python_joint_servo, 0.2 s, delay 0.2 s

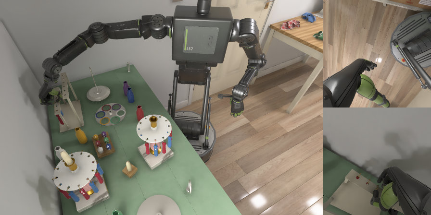R joints 54 83 -64 57 76 -58 39, 378 -738 893, -10 15 -98, 49 -85 -18, 11, tips 17 28 107, 17 66 108, 7 43 74, -10 40 66, -21 39 60. L joints -32 31 -13 126 16 -103 33, 84 267 698, -78 7 -62, -62 -20 76, 96, tips 15 12 123, 21 -106 124, 4 -106 125, -13 -107 122, -28 -104 102. Torso joints 427. Base. Camera 1026 -65 1630, -68 -10 -73, -13 99 -1
right.servo_j([0.936, 1.457, -1.124, 0.992, 1.318, -1.004, 0.677])
right.gripper.move(0.011)
right.move_thumb(0.017, 0.028, 0.107)
right.move_index(0.017, 0.066, 0.108)
right.move_middle(0.007, 0.043, 0.074)
right.move_ring(-0.010, 0.040, 0.066)
right.move_little(-0.021, 0.039, 0.060)
left.servo_j([-0.566, 0.545, -0.232, 2.202, 0.272, -1.796, 0.578])
left.gripper.move(0.096)
left.move_thumb(0.015, 0.012, 0.123)
left.move_index(0.021, -0.106, 0.124)
left.move_middle(0.004, -0.106, 0.125)
left.move_ring(-0.013, -0.107, 0.122)
left.move_little(-0.028, -0.104, 0.102)
torso.move(0.427)
base.move(0.000, 0.000, 0.000)

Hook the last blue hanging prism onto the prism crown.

right.servo_j([0.935, 1.457, -1.125, 0.990, 1.319, -1.003, 0.677])
right.gripper.move(0.004)
right.move_thumb(0.018, 0.033, 0.107)
right.move_index(0.018, 0.061, 0.108)
right.move_middle(0.007, 0.044, 0.073)
left.servo_j([-0.565, 0.545, -0.233, 2.202, 0.271, -1.797, 0.578])
base.move(0.000, 0.000, 0.001)
